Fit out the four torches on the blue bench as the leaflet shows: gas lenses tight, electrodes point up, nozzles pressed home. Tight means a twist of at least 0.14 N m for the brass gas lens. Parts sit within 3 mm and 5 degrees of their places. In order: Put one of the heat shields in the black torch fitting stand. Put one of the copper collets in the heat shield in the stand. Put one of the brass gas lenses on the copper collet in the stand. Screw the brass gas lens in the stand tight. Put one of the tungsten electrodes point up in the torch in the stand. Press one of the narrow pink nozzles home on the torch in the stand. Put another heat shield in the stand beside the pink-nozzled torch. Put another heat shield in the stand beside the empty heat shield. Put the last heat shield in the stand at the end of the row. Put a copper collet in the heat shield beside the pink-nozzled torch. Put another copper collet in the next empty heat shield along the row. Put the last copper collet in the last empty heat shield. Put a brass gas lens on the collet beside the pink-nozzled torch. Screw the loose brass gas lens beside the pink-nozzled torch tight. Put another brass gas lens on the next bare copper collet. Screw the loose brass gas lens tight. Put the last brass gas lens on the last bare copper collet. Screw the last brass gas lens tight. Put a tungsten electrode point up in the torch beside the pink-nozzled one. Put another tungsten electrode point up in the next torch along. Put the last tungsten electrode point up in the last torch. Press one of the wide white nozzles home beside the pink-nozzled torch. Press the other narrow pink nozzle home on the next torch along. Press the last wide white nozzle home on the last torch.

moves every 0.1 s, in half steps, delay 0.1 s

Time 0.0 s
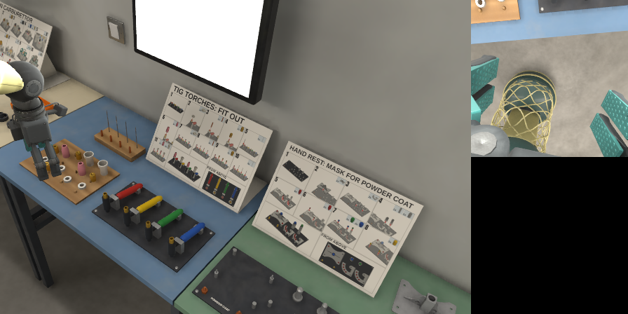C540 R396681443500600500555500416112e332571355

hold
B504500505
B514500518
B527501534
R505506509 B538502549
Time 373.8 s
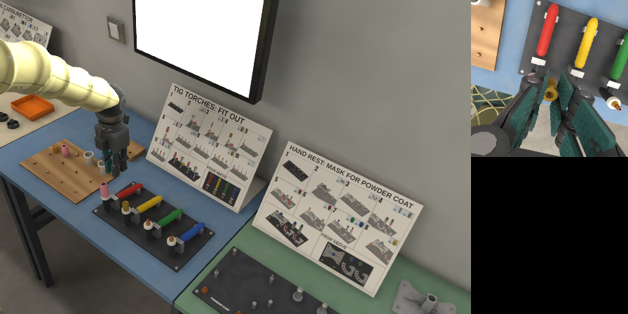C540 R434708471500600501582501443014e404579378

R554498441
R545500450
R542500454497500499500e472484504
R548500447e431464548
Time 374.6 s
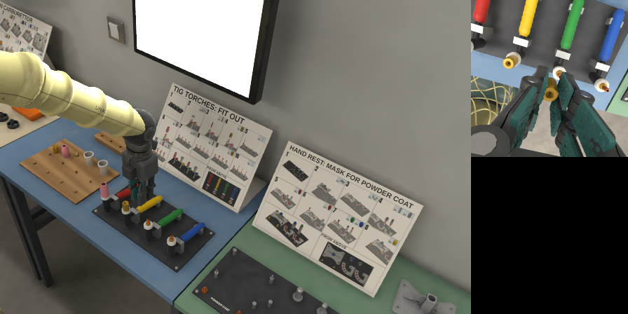C540 R456710446500600500582500442014e398576374

R505542496
R496532501
R497522499
R499512498
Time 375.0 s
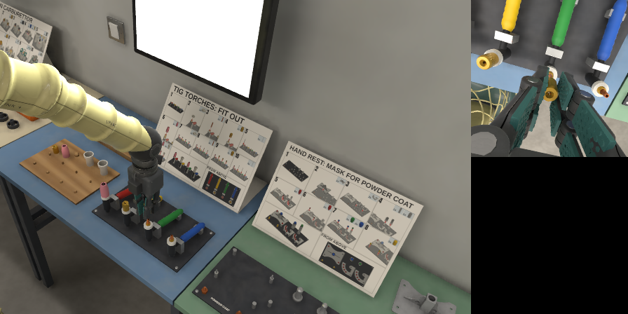C540 R459719444500600500582500442014e403578377

hold
hold
hold
R500500500
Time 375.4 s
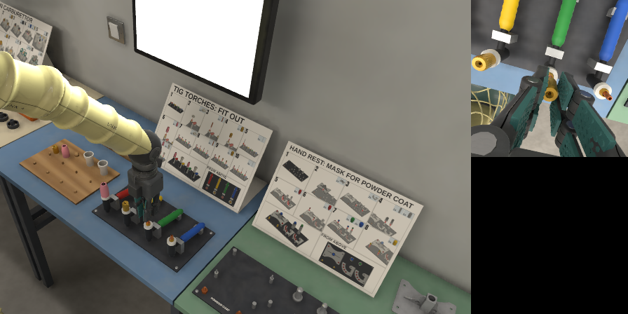C540 R459720443500600500582500442014e403578378

R500504500
R501508502
R499510503
R498510501
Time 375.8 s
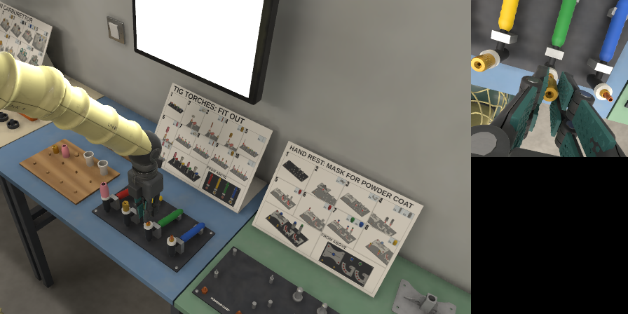C540 R459721443500600500582500442014e404579378

R500508500
R500508500
R500508500
R498508501
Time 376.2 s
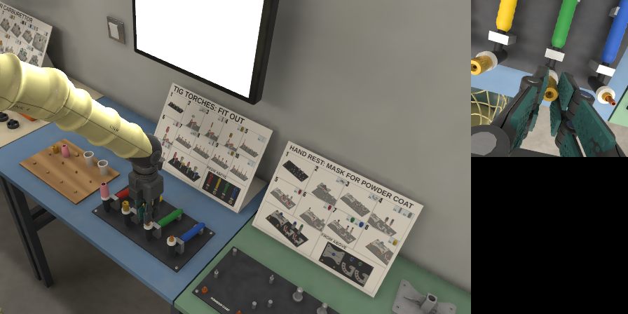C540 R459724444500600500582500442014e405579380

R498506501
hold
R500502500
R500504500
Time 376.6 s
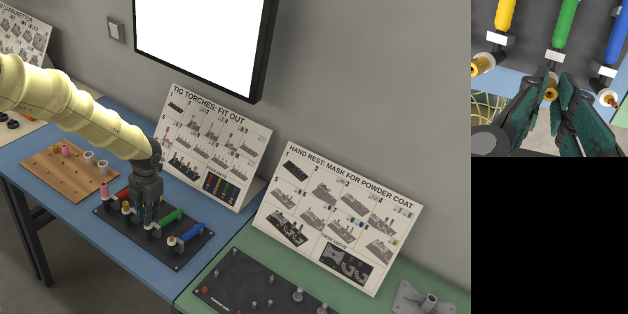C540 R459725444500600500582500442014e406580380

hold
R498502501
R497502499
R498502501
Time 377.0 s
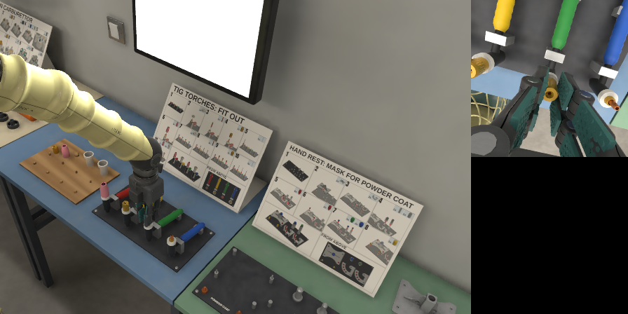C540 R459726444500600500582500442014e406580381

R498502501
R500502500
R500502500
R498498501
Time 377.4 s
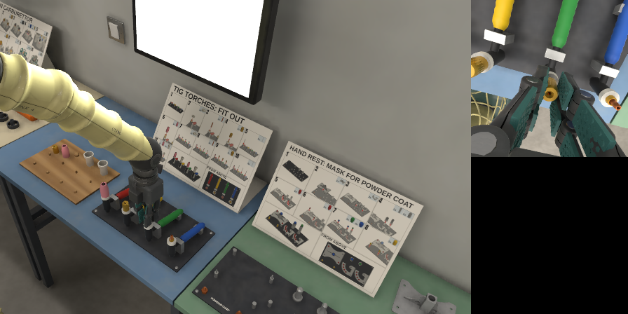C540 R459727443500600499582500442014e406580382

hold
hold
hold
hold
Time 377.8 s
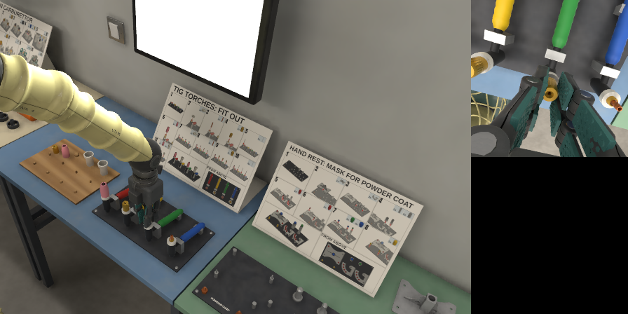C540 R459727443500600500582500442014e406580381

hold
hold
R500500500
hold
